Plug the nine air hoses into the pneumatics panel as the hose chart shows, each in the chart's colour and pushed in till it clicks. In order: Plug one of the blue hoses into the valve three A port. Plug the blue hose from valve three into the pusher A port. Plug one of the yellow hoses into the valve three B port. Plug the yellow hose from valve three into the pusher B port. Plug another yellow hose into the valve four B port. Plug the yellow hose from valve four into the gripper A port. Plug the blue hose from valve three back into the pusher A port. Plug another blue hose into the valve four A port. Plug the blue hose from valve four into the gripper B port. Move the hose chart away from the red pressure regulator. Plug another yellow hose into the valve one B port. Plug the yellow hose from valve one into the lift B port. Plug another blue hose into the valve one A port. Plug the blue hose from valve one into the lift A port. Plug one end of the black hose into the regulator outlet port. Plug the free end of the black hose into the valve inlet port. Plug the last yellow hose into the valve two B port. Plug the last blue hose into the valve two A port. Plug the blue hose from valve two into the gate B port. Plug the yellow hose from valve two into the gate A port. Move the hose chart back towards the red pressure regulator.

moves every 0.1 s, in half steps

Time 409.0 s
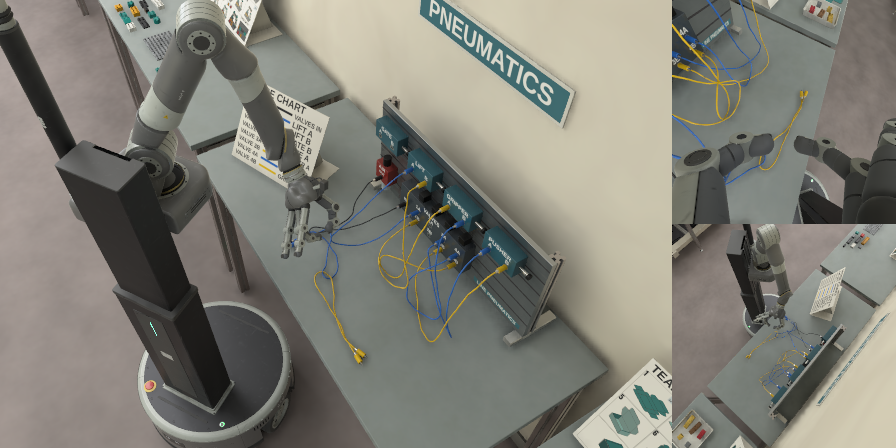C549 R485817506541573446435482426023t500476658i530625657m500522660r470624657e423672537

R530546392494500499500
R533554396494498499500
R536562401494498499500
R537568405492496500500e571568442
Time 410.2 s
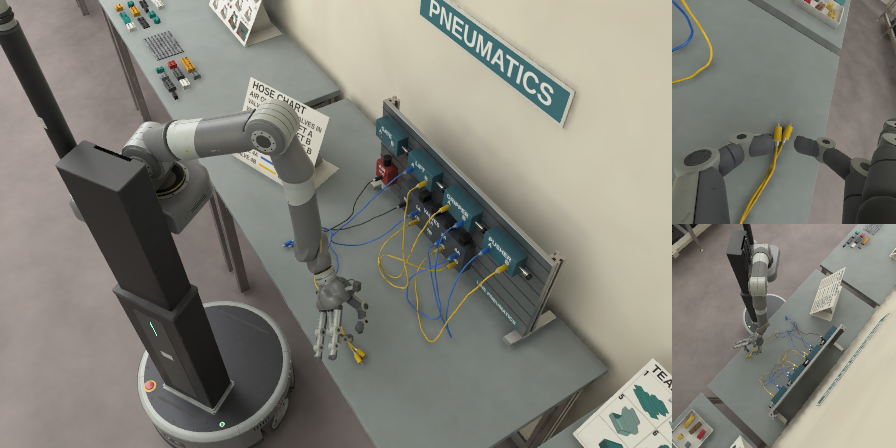C549 R505860454542567439438472427023t500476658i530625657m500522660r470624657e459716506

R505518497e506520492
R501508498
hold
hold
hold
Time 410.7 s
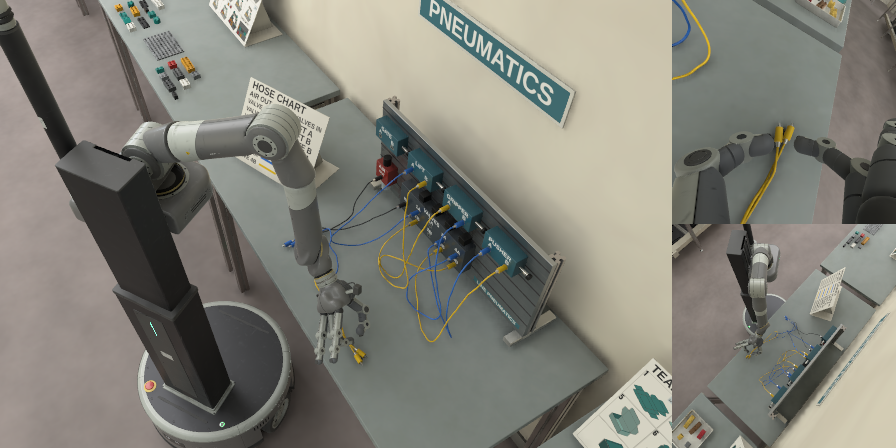C549 R505862454543567439438472426023t500476658i530625657m500522660r470624657e460718505

hold
R510510489500502500500
R517522477
R520534471500504500500
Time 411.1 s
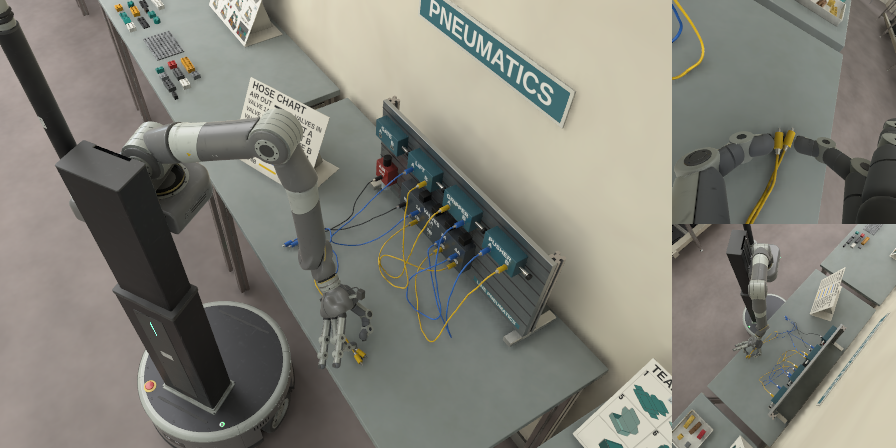C549 R508865450542567438437472427023t500476658i530625657m500522660r470624657e461721504

R520538471
R512534483
R503526495
R498520500
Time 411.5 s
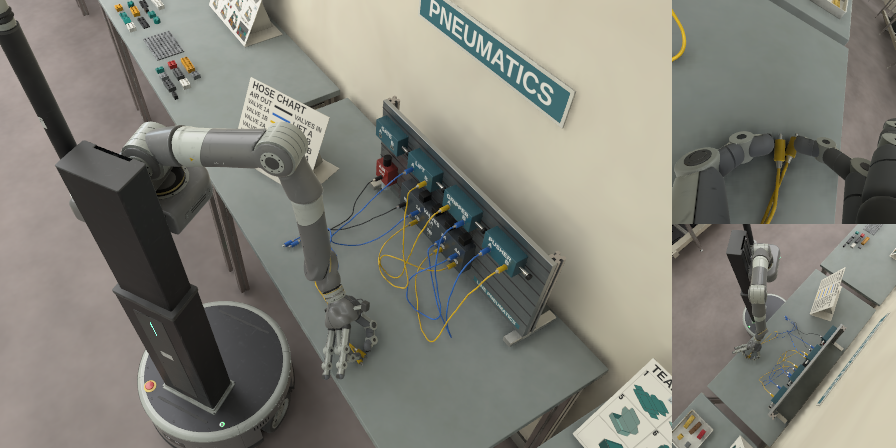C549 R510872447541567438436472428023t500476658i530625657m500522660r470624657e463729502

R500516500
R498514500t500504500m500495500
Rt500505501
Rm500495500
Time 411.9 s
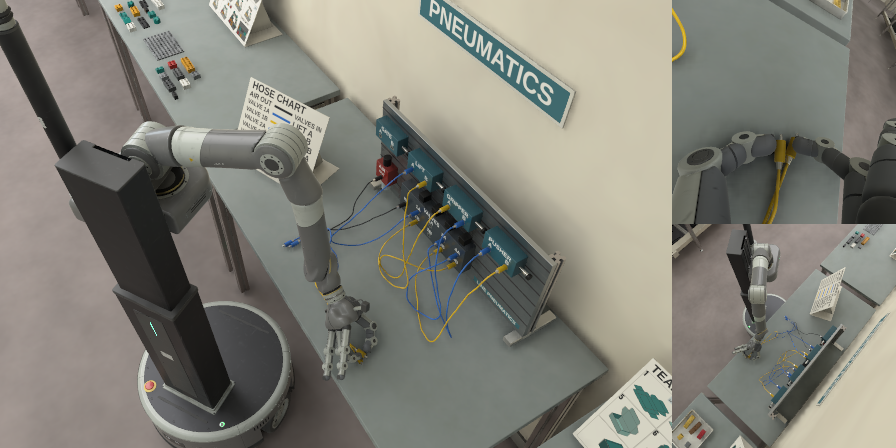C549 R510872447542567438437473428016t500479658i530625657m500519659r470624657e463730502

Rt500504500m500495500
Rt500503500m500496501
R494512499t500503500m500496501
Rt500498500m500496501
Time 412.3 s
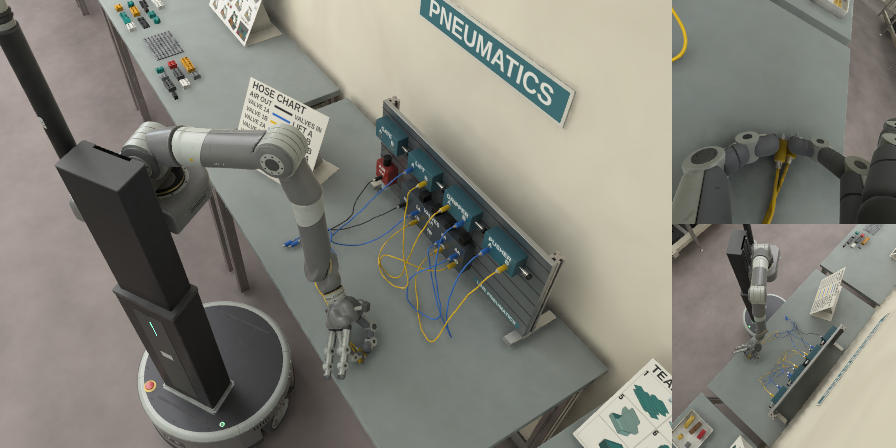C549 R510873447542567438436473428009t500482658i530625657m500515659r470624657e463730502

Rm500497501
Rm500497502
Rm500497501
Rm500497502
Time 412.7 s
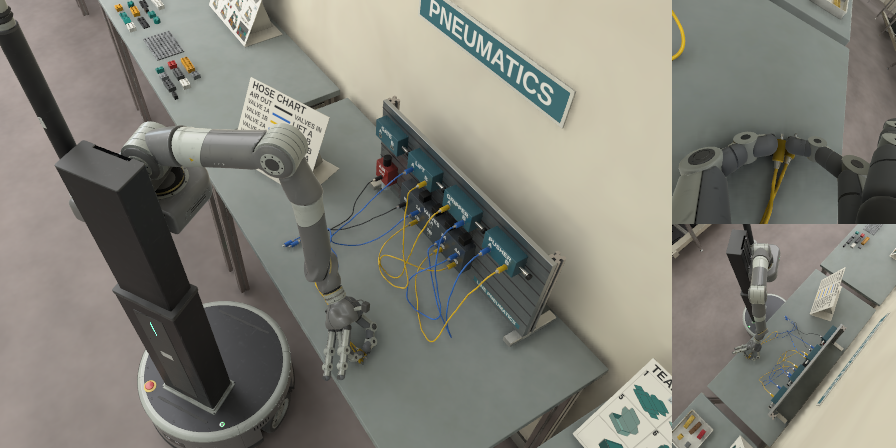C549 R510872447541566438436472428009t500480658i530625657m500512659r470624657e463730502

Rm500497501
hold
Rm500496501
hold
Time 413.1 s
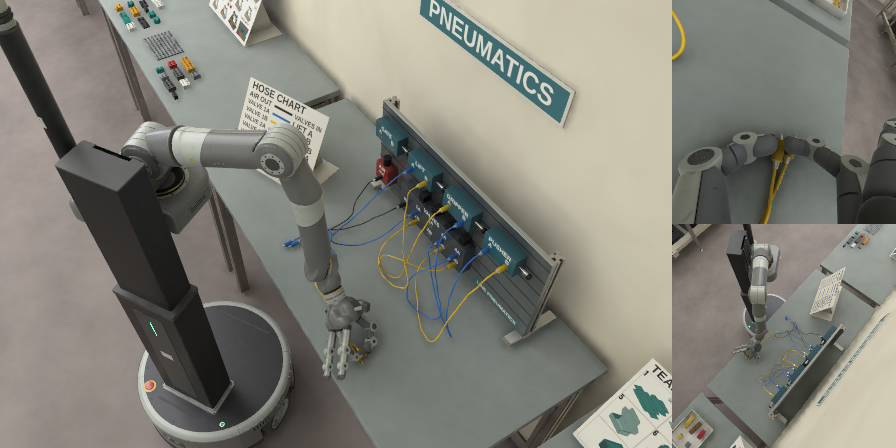C549 R510872447541566438437472428007t500480658i530625657m500510659r470624657e463730502

hold
Rt500505498m500496498r500499501
Rt500514493i500497503m500485490r500496504
Rt500521488i500493506m500474481r500493506
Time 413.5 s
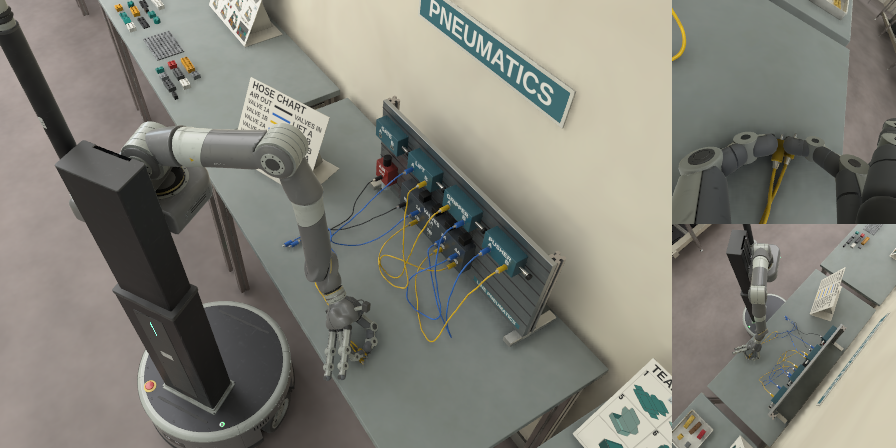C549 R511873447542566438437472428006t500480658i530623658m500510658r470623659e463730502

R495512503500502500500t500522486i500491508m500470478r500491507
R492510502t500523485i500492507r500491507
R494500501i500492506r500493505
R494488501i500492505r500497502
